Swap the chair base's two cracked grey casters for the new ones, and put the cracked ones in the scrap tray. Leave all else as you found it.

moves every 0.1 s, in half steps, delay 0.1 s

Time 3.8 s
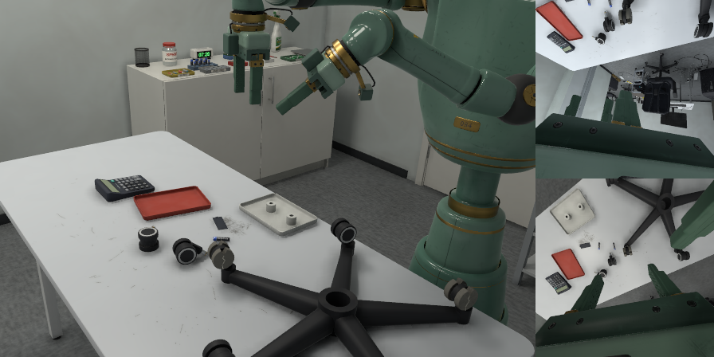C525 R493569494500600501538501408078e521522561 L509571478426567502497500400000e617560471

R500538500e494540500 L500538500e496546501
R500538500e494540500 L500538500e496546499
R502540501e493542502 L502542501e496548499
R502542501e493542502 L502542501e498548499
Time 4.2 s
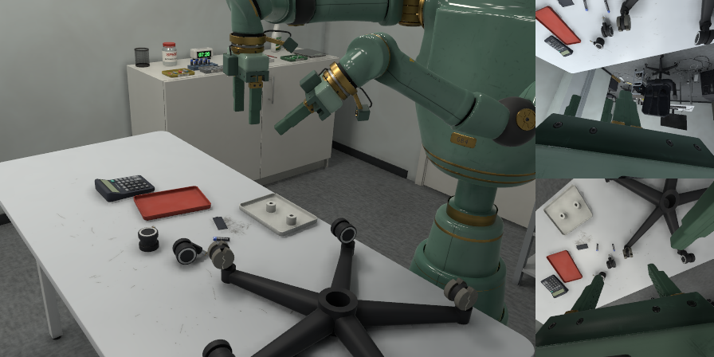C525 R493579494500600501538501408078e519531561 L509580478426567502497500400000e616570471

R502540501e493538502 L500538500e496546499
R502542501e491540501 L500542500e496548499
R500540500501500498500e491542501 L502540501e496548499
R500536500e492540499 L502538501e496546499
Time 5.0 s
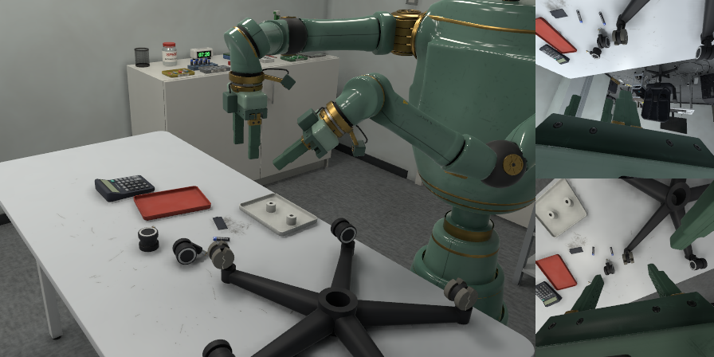C525 R494597494500600501538501408078e515549562 L508598478426567502497500400000e615591471

R500540500e490540503 L500542500e496548501
R502538501e490538503 L500536500e494546498
R502538501e490538503 L502536501e494546498
R500536500e490536503 L502536501e494546498
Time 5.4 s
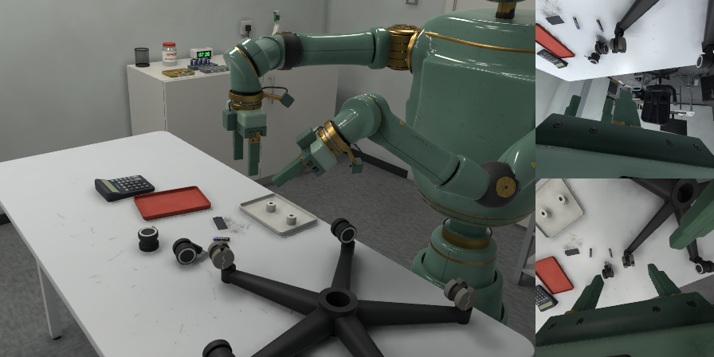C525 R493606494500600501538501408078e513558563 L508607478426567502497500400000e614602470

R500536500e489536502 L500536500e494546500
R502538501e488538504 L500536500e494546500
R502538501e488538504 L502538501e494548500
R500536500e489536502 L502538501e494548500
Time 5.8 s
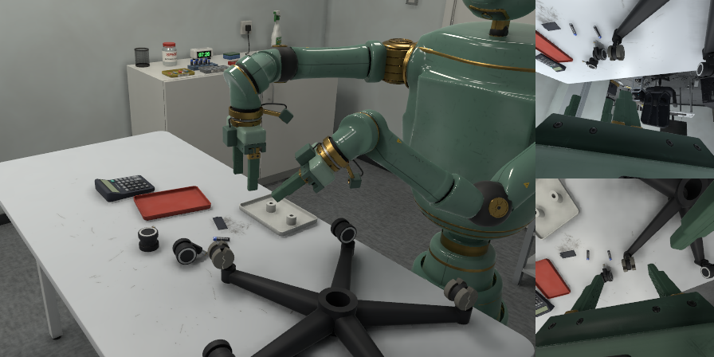C525 R493615494500600501538501408078e511566564 L508616477426567502497500400000e613612470

R502536501e489536502 L500536500e494548500
R501538503e488538504 L502538501e493550502
R502538501e488536504 L502538501e493550502
R502536501e488534504 L502536501e493548502
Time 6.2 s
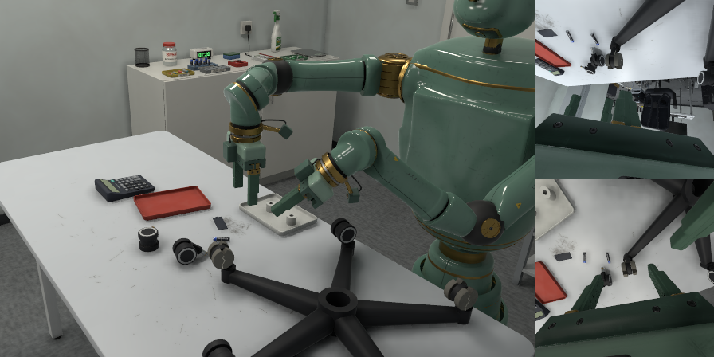C525 R493623494500600501538501408078e508574565 L509624478426567502497500400000e612623470

R502528501e488530504 L500530500e490546503
R502520501500500500500e489526502 L501520503e488540504
R500512500e492514504 L501510503e492526506
R501504503 Le498510506
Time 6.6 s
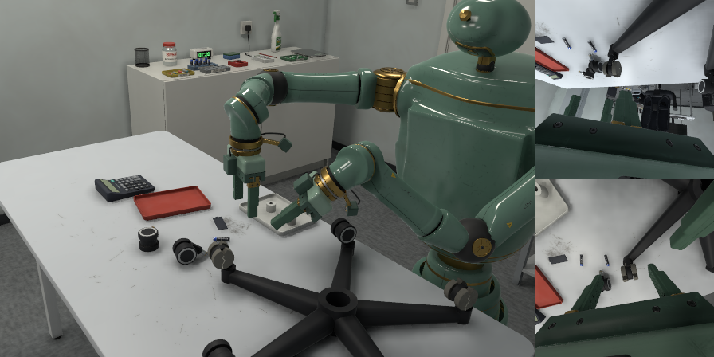C525 R494630494500600501538501408078e506581565 L509631478426567502497500400000e610633471

R503498503499500502500
hold
hold
hold
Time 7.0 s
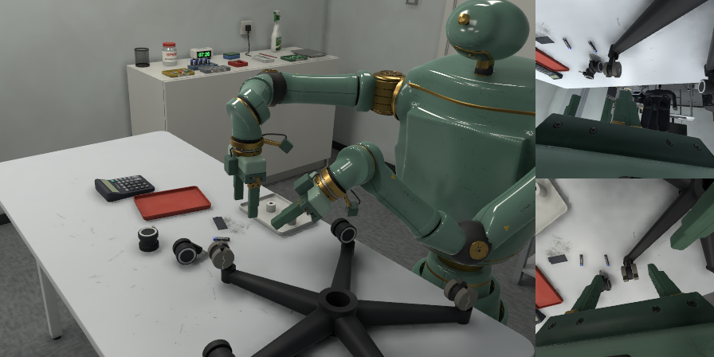C525 R494630495499600500538501408078e505581566 L509631478426567502497500400000e610634472

R476520489 L493524502e505502479
R455538478501500498500 L486550504e511498457
R446548472 L479568499e512500460
R451548476 L481572500499500502500e511504481
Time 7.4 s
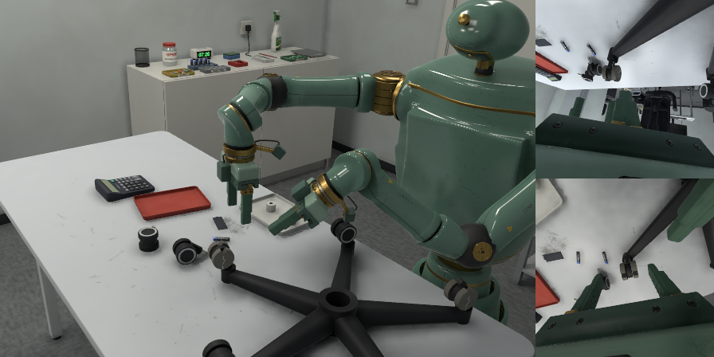C525 R489634492500600501538501408078e506584562 L507637478426567502497499400000e611634467

R467548486 L487566502
R483542494 L491558501
R492526497 L496552499
R498508499 L500542500
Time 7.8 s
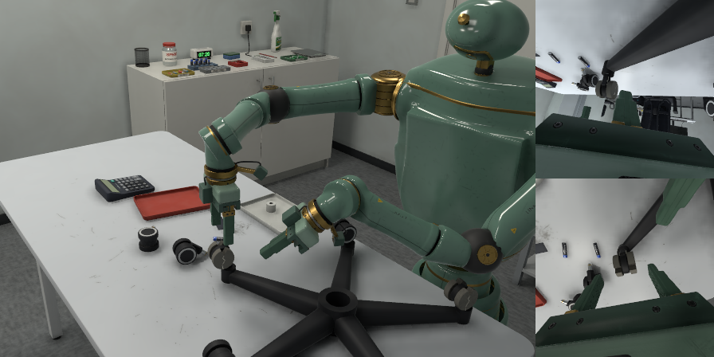C525 R481645489501600501538501408078e507589556 L503651478425566501497499400000e613635465

L502524501
hold
R500500500
hold
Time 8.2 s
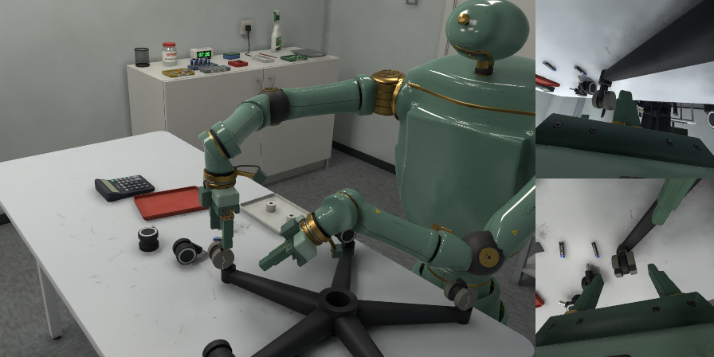C525 R481646488500600501538501408078e507590556 L503657478425566501497499400000e614637466

hold
hold
R502498501
hold
R502498501
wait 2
R500524500 L497508501
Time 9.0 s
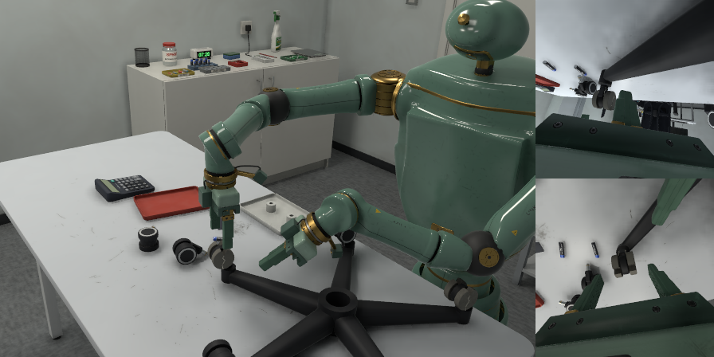C525 R481646488500600501538501408078e507590556 L503657478425566501497499400000e614637466

R499552502 L496520501500498500500
R499560502500498500500 L498526499
R500552500 L502524501
R502540501 L503520499
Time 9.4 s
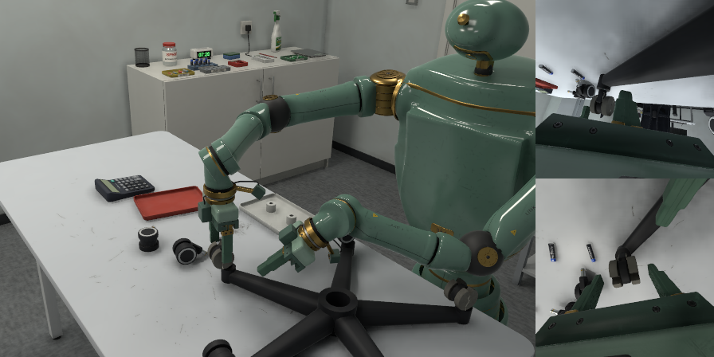C525 R480656489500600501539501408078e508595555 L502661478425566501498499400000e614637466

R502530501 L502516501
R500518500 L502512501
R500508500 L502510501
L500512500
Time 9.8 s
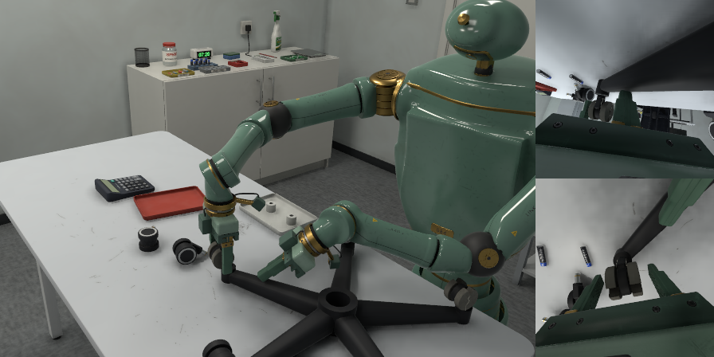C525 R481662488500600501539501408078e509598554 L503664478425566501498499400000e615638466

R500500500 L500518500
R500500500500500500460
R500500500500500500460
R500500500500500500460
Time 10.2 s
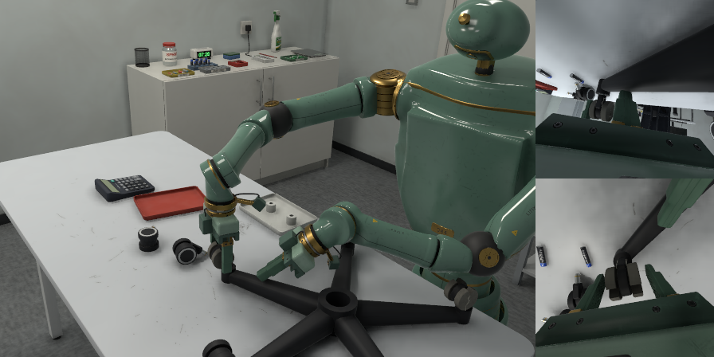C525 R481662489500600501539501408054e509598554 L502664478424565501498499400000e615638467

R498500499500500500460
R498500499500500500490
R498500499500500500490
R498500499500500500490
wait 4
R498498499 L503530497
R500494500 L501538496
R498490499 L504540495
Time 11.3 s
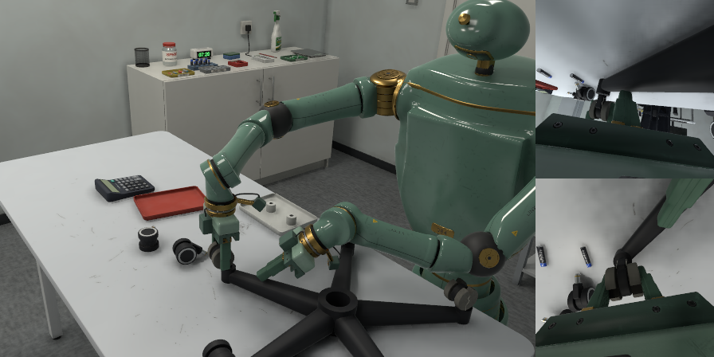C525 R481662489500600501539501408044e509599554 L502664479423564501498499400000e615638467

R498484499
R498480499
R498476499
R498472499 L508540494
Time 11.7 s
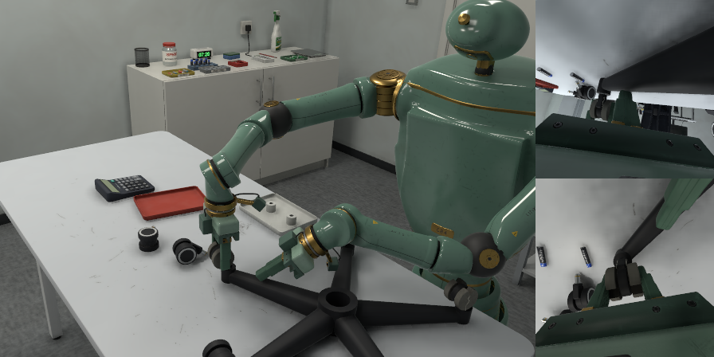C525 R481662489500600501539501408044e509598554 L502664479422563502498499400000e615639467

R498468499
R498462499
R496456499
R495446496
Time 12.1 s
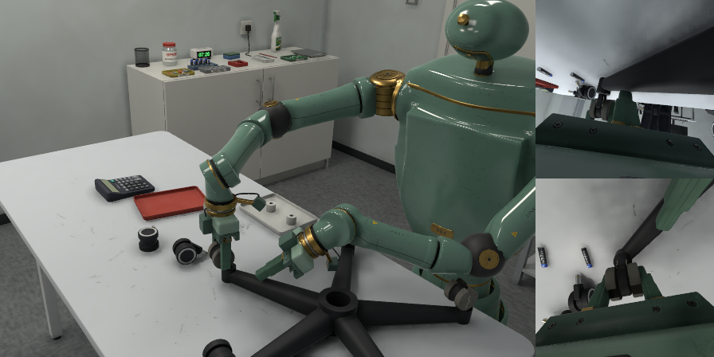C525 R481662489501600501539501408044e509598555 L501664479422563502498500400000e615639467

R501472498500500500500
R497478497
R498478499
R498486499
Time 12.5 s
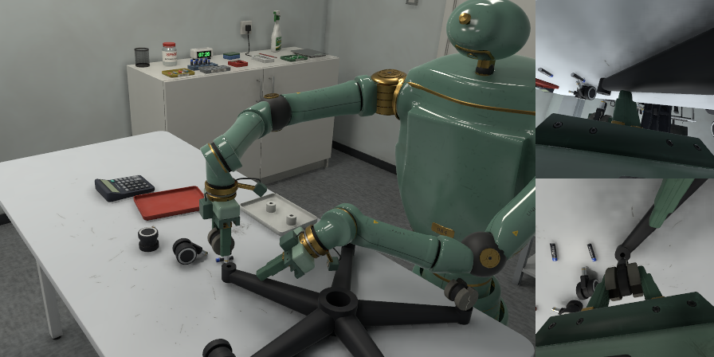C525 R481652489500600500539500408044e508594556 L502664479422563501498499400000e615639467

hold
hold
hold
hold
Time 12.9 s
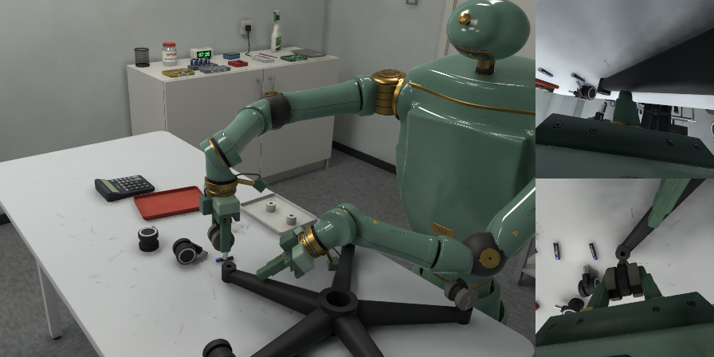C525 R481650489500600500539500408044e508593556 L502664479422563501498499400000e615639467

hold
R497502497
R493504495
hold
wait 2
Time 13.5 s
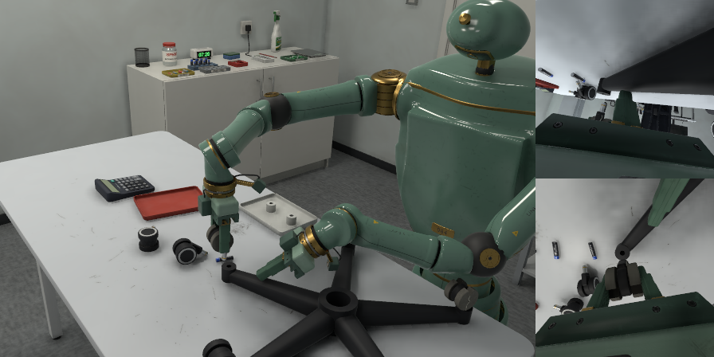C525 R480651488500600500539500408044e508593555 L502664479422563502498499400000e615639467

R497498501 L505536491
R490488518502506501500 L507510492
R482478540504514501500 L512480491
R472482568503522503500 L518444485
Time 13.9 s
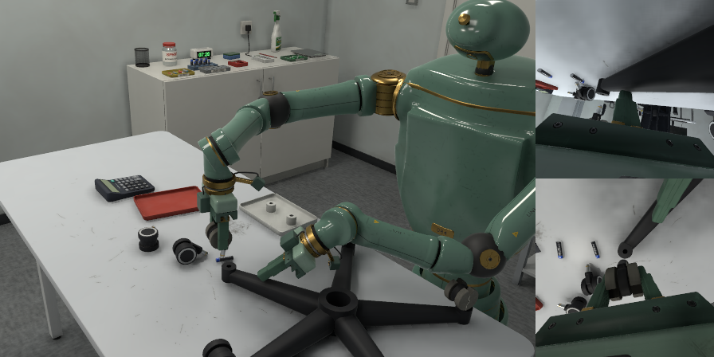C525 R479649491499600501536501407044e507593556 L503664478424565501498499400000e615639467

R465488592504528506500 L527418478e501490473
R462494601506532506500 L535428468e509494467
R460498600507532505500 L536446460
R458500600504532506500 L532460463
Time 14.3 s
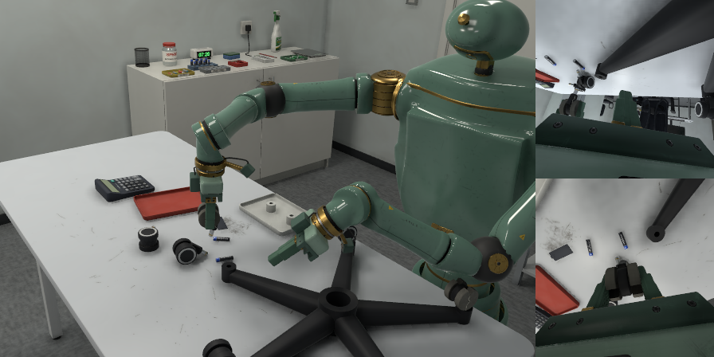C525 R471647510495600505515505401044e505590571 L509649472425566501498499400000e617638462

R460500600504532508500 L527470471
R460500600506532508500 L517482483
R460500600506532508500
R460498600504532508500
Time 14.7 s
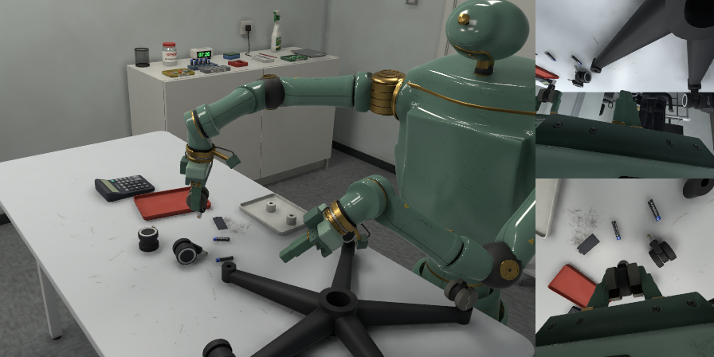C525 R462647532492599509490509401044e506589586 L514644467425566501498499400000e619639458

R460498602504532508500
R460498600503532510500
R458500600503532510500
R460498600503532510500
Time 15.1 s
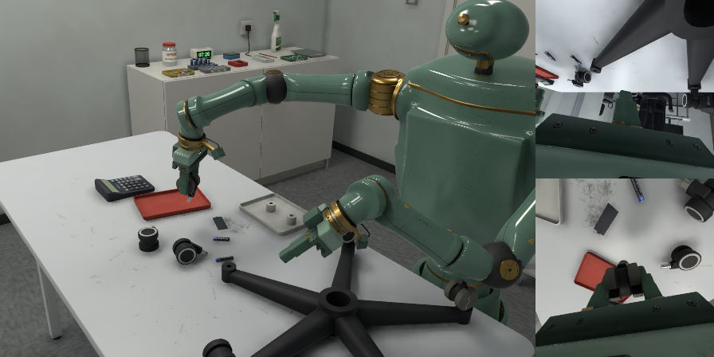C525 R452647555488598514465509407044e509588597 L513644467425566501498499400000e619639458

R461498599502532511500
R461500599502532513500
R461502599502530513500
R462508597502530511500
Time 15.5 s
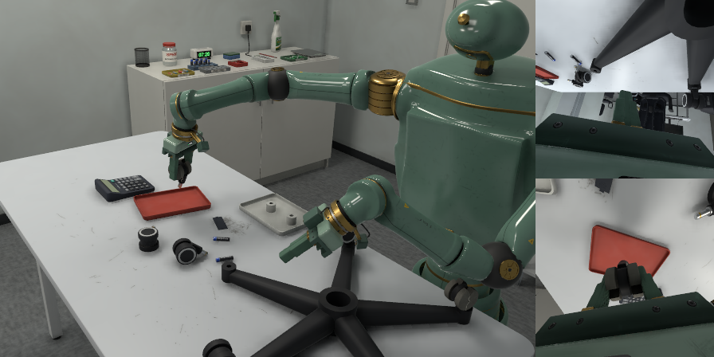C525 R443648576484597519443506418044e512588605 L513644467425566501498499400000e619639458

R464516591502528511500
R471528577500526511500
R480538557500522511500
R495544526e500506500
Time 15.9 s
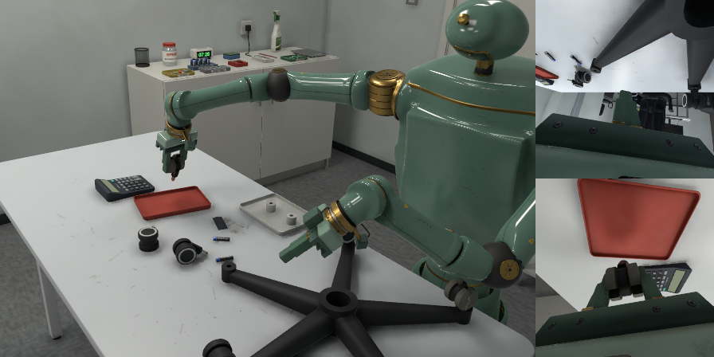C525 R436653595482596523427502432044e513589607 L513644467425566501498499400000e619639458

R506542500501504503500
R507524492
hold
hold
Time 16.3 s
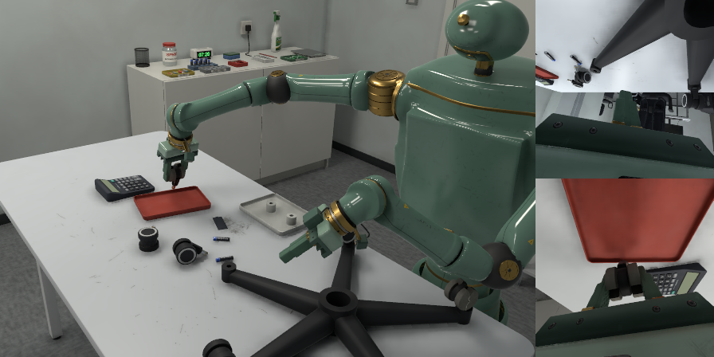C525 R436660596481595524424501435044e513591607 L513644467425566501498499400000e619639458

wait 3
R502496501
R504494501
hold
hold
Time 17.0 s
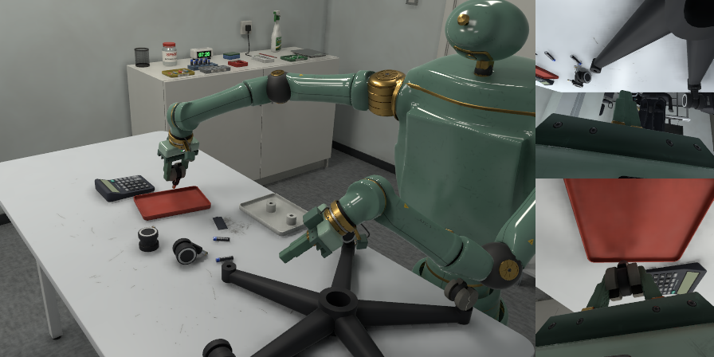C525 R437659596481595524424501435044e514590607 L513644467425566501498499400000e619639458

hold
R506512494497500501500
R511524487
R510524489
R510518489500498500500
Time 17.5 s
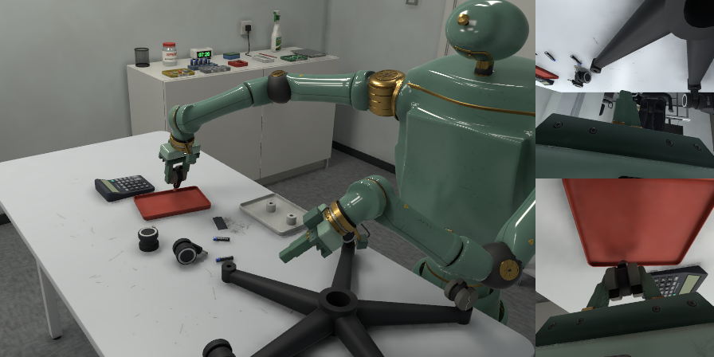C525 R438662595480595523424500435044e514591608 L513644467425566501498499400000e619639458

R513508488
R516504484
R520504479
R524504475
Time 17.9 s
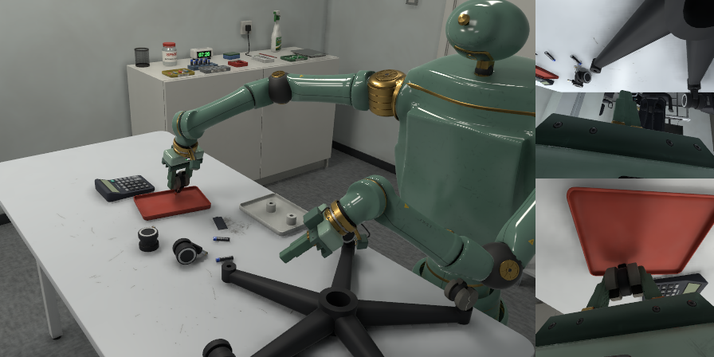C525 R440665592480595523425500434044e514591609 L513644467425566501498499400000e619639458

R526508473
R525514473
R522520474
R521522478
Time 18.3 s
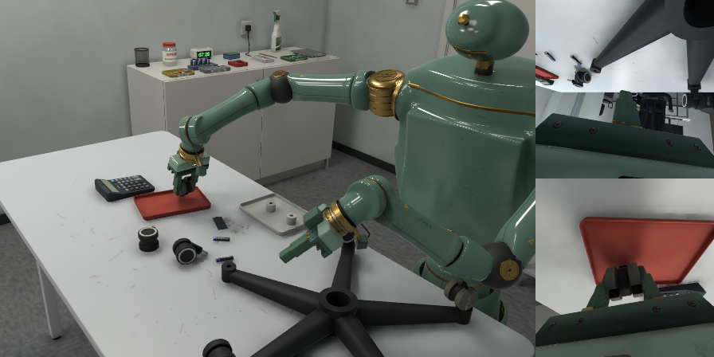C525 R445667586480595523425500434044e515591610 L513644467425566501498499400000e619639458

R517520483
R512518489500500500515
R506512494500500500510
hold
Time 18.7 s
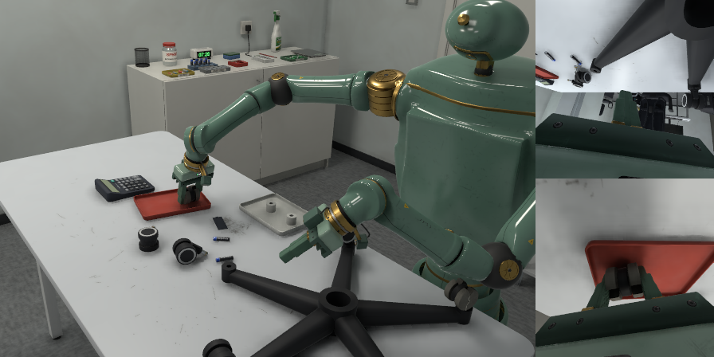C525 R449672582480595523425500434047e515593609 L513644467425566501498499400000e619639458

hold
hold
hold
R506468496
